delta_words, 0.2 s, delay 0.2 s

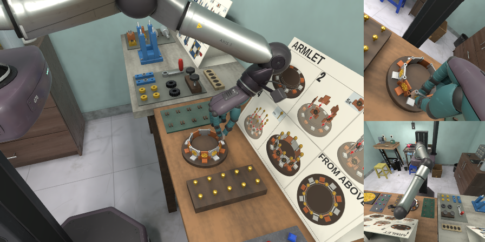R 82 473 505, -6 100 -2, -99 -6 -16, 0, tips 15 38 124, 17 53 126, 6 45 63, -10 43 56, -22 42 51. Base. Camera 525, -4 64 77, 100 7 0

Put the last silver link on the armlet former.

R left 2 down 6 tipaway 1 tipright 1t502511496i502488495m500500500r500499500l500500500
